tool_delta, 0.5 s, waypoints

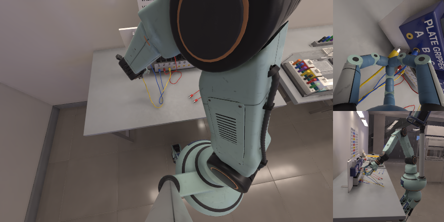R -152 498 470, -12 73 68, 84 -29 46, 1, tips 0 -8 132, 7 3 129, -6 7 133. Base. Head -9 68. Camera 661, 0 93 37, 100 0 0

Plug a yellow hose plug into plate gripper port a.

R511507515499500500499t500507495i495498497m509491492 B500500500
